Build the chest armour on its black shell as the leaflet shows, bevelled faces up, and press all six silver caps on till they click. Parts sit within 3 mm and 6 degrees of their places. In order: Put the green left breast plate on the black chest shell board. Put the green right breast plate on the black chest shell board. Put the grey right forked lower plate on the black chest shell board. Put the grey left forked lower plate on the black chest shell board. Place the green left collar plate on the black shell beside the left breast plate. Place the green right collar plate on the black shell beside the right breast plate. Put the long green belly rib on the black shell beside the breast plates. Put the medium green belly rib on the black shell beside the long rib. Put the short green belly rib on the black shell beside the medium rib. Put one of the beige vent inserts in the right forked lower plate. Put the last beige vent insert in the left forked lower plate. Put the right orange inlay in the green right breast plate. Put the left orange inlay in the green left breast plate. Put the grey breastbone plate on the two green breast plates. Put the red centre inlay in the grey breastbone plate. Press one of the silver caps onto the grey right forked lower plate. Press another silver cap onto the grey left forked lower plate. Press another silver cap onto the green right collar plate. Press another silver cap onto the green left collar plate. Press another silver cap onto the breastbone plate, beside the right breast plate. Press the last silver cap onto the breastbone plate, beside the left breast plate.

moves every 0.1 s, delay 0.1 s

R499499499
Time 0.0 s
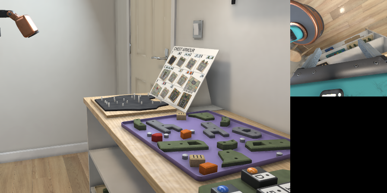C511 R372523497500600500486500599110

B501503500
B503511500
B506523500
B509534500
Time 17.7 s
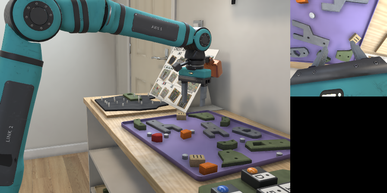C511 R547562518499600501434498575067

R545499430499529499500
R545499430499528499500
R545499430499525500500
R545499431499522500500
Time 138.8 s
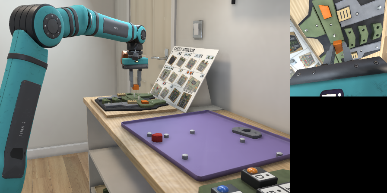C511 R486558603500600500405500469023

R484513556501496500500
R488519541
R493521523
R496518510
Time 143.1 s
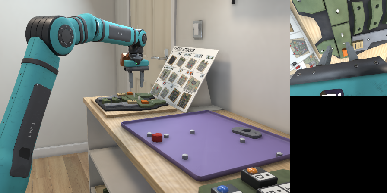C511 R492562608500600501407500463062

R550498436500496499500
R550499435499496499500
R550499435499495499500
R551498436499495500500
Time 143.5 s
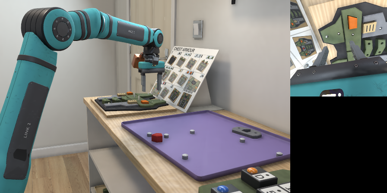C511 R510562586500600500409500459064

R551498436500495500500
R551498436500495500500
R551499435500495499500
R551499435499495499500
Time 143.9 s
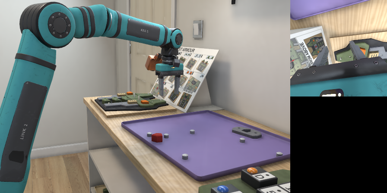C511 R529562564499600501412500453064

R550498435499495499500
R550498436499495499500
R551498436499495500500
R551499436499495500500
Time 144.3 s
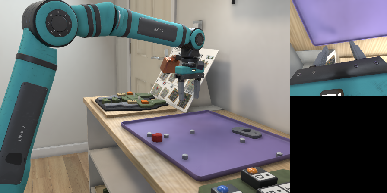C511 R546562541500600501415500448064

R552499436499495500500
R551499435500495499500
R551499435500496499500
R550499436500497499500
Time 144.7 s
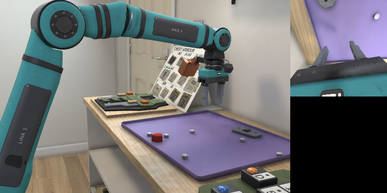C511 R565562519500600501418500443064

R548502439499497499500
R544507444
R535515456
R525521468
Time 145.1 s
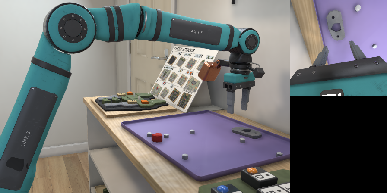C511 R580564499500600501420500440064

R514522482
R506517492
R501509498
R499504499500500500500
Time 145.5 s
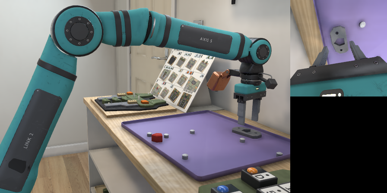C511 R584571495500600500420500440064

hold
hold
hold
R499503500
R499508501
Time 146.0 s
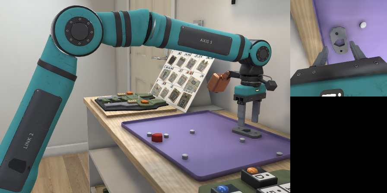C511 R584572495500600500420500440064

R499514501
R499517500
R499516499
R499511499
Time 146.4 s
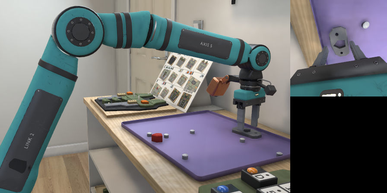C511 R584577495500600500420500440064

R499506499
R499502500500500500478
hold
hold
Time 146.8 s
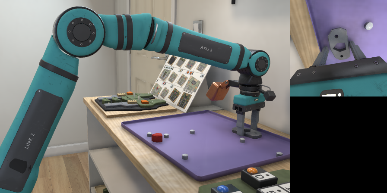C511 R584580495500600500420500440055

hold
R500497499
R500490499
R499481499
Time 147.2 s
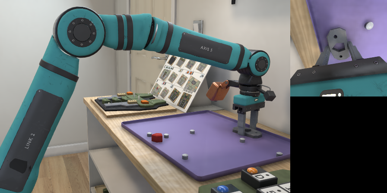C511 R584579495500600500420500440053

R497467501500502500500
R493456506500505500500
R481452519500517500500
R469457532500530500500
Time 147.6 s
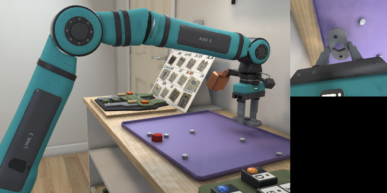C511 R582566498500600500416500446053

R462471540500543500500
R462485540500550500500
R464495538501554500500
R465498536501555500500
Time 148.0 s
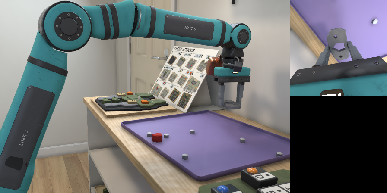C511 R569559512500600499400500501053

R466498535501556500500
R467499535500556500500
R467498535500556500500
R467498535500556499500
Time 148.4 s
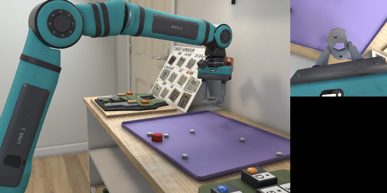C511 R557559525500600500424500564053

R467498534500556499500
R467499534500555500500
R467499535501555500500
R467498535501555500500
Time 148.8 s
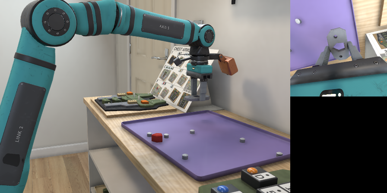C511 R546559537500600500482500598053

R467498534500556500500
R466498534500556500500
R466499535500556501500
R465498537500555501500
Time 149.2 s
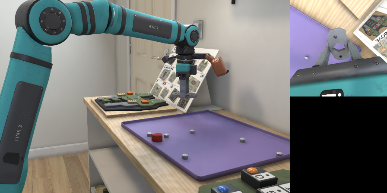C511 R535559550501600500548499588053

R460498542500553501500
R455499548500549500500
R449499554500537500500
R447498557500523501500
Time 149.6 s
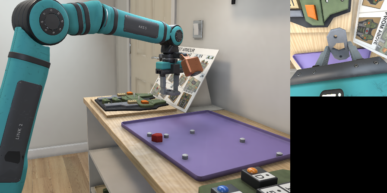C511 R520559566501600500589499545053

R446498558500511501500
R446498558
R448500555
R452502551
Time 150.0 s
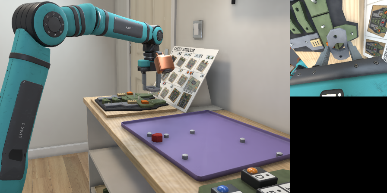C511 R501559587500600499593500536053

R461506542
R470511532
R482513519
R491512508
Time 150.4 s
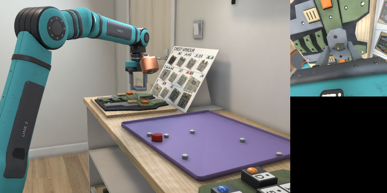C511 R489563600500600499593500536053

R497508501
hold
hold
hold
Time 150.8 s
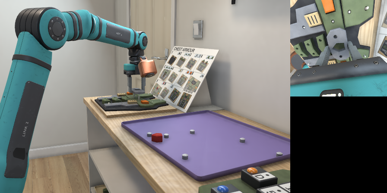C511 R489565600500600500593500536053

hold
R500500498
R500500497501501500500
R499501496
R499501495
R499502496
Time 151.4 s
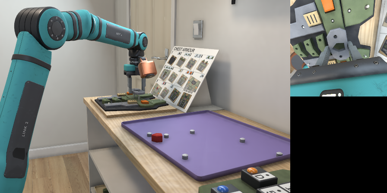C511 R489566599500600500594500535053

R500503498
R499504499
R499505499
R499505499
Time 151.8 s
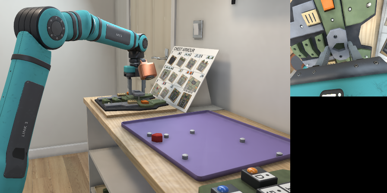C511 R489568599500600500594500535053

R499504499
R499504499
R499505499
R500505499
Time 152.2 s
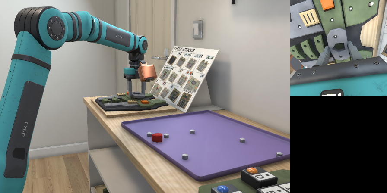C511 R489570599500600500594500535053

R500505499
R500504499
R499504499
hold
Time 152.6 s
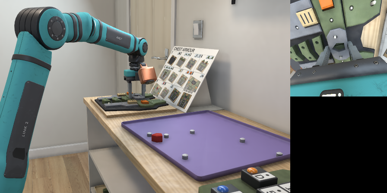C511 R489572599500600501594500535053

hold
R499498499
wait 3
R499499499500500500514
R500499499500500500507
hold
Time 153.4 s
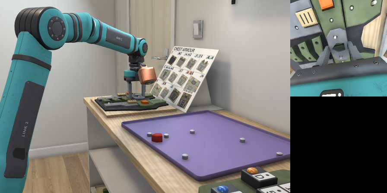C511 R489572599500600500594500535067

hold
R499497499
R499492499
R499485498
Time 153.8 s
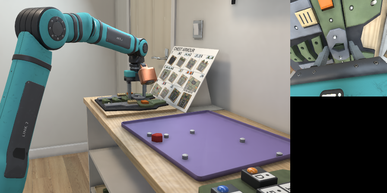C511 R489572599500600500594500535060

R500476490
R502470478
R506474457500501500500
R509483438500502500483
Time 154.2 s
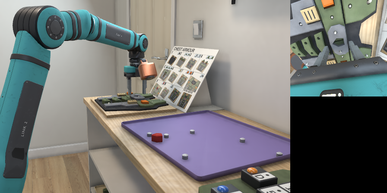C511 R490564595500600500594500535060

R511493425500504500500
R511497420500505499500
R511498419499506499500
R512498418499507500500
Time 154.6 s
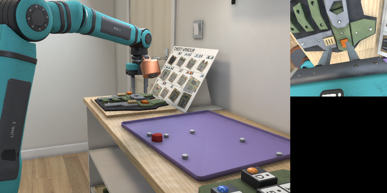C511 R494562569500600501595500531043

R512499418499508500500
R512499418499508500500
R512499418499507500500
R512498418499507500500
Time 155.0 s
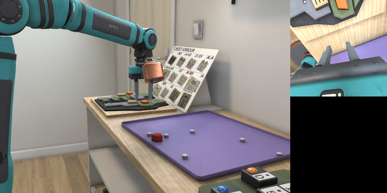C511 R498562541500600501598500522043

R512499418499507499500
R512499419499508499500
R512499419499507499500
R513499419499507500500
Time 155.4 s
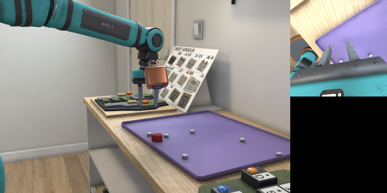C511 R503562512500600501599500513043

R512501421499506500500
R511505427
R509513441499502499500
R507520456
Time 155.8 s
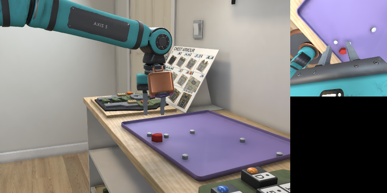C511 R507563486499600501600500507043

R504522474499501499500
R501519487
R500512496
hold
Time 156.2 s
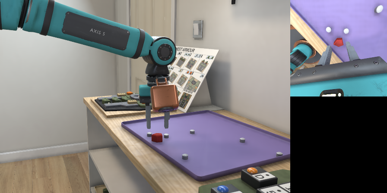C511 R508571477500600501600500506043

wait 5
R499499500
hold
hold
R498500499
R497501499
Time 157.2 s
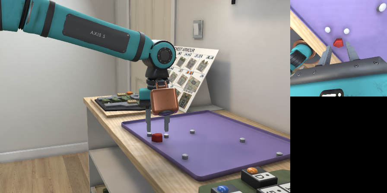C511 R508572477500600500600500506043

R496503499
R497506499
R498509499500501501500
R498510499
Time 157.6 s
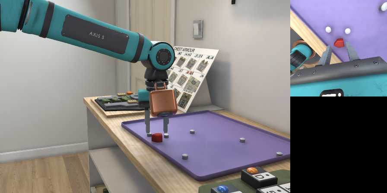C511 R507573477500600500600500506043

R499509500
R499507500
hold
R499501499500500499478
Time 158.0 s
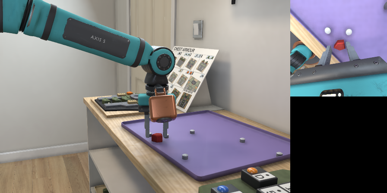C511 R507577477499600500600501505043

R499500499
hold
hold
R499498500
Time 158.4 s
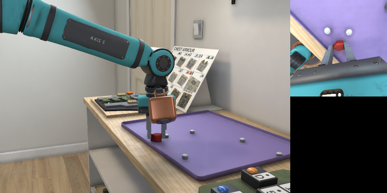C511 R507577477500600500600500505032

R499491500
R499480501
R499465505
R497455513500499500500
R494457533500498500500
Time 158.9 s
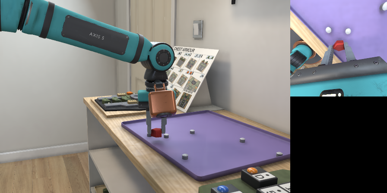C511 R507569478500600500600500505032

R490466555500497501500
R488480572500496501500
R487491580500494501500
R486497582501493500500
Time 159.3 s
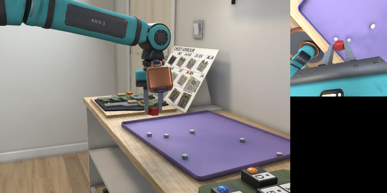C511 R504558497500600499600500509032

R486499582501492500500
R486500582501492500500
R486500582501492500500
R486500583501493501500
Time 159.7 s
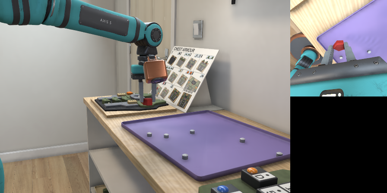C511 R500558525500600499598500518032

R485500583502493501500
R486500582501492501500
R486500582501492500500
R486500582501493500500
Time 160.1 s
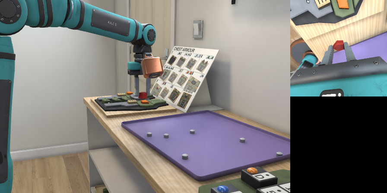C511 R495558554500600499596500527032

R486500582502494500500
R487501578501495500500
R488502572501496500500
R489507561501497500500
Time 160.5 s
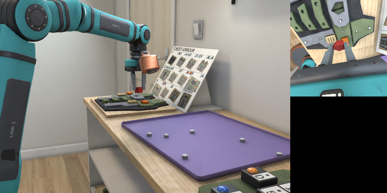C511 R491558583500600499594500534032

R491512547
R494515528
R498514513
R499509503
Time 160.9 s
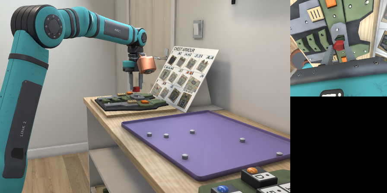C511 R488563598500600500593500536032

hold
hold
hold
hold
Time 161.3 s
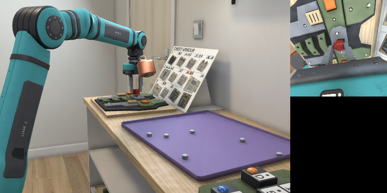C511 R488565599500600500593500535032

R500500500
R501500500
R502501500500499500500
R501501499
R500503499
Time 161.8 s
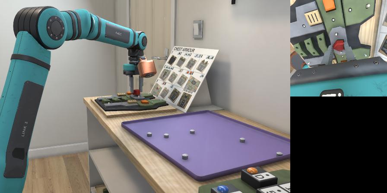C511 R489565599500600500593500536032

R500504499
R500504499
R500504499
R499504499
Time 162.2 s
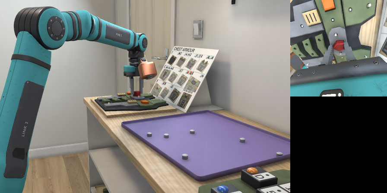C511 R489567599500600500593500536032

R499504499
R499505499
R499505499
hold
